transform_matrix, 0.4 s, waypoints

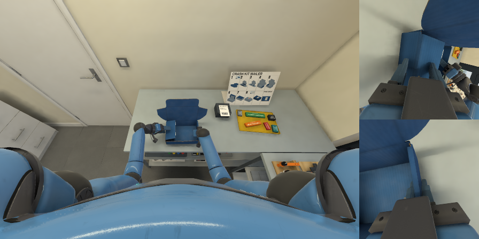R 526 -144 27, 49 2 -87, 2 -100 -1, 17. L 514 102 89, 30 -66 -69, 2 -72 70, 56. Base. Head 0 58. Camera 94 1 907, 53 0 -85, 0 -100 0
right matrix: 0.871 0.022 0.491 0.526 0.015 -1.000 0.018 -0.144 0.491 -0.008 -0.871 0.027; gripper: 0.017
left matrix: 0.954 0.016 0.301 0.514 0.220 -0.718 -0.661 0.102 0.205 0.696 -0.688 0.089; gripper: 0.056
base: 0.000 0.000 0.000
head: 0.000 1.013

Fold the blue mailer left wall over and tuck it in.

right matrix: 0.861 0.018 0.509 0.526 0.013 -1.000 0.014 -0.145 0.509 -0.006 -0.861 0.016
left matrix: 0.946 0.017 0.324 0.518 0.186 -0.847 -0.498 0.094 0.266 0.531 -0.805 0.085
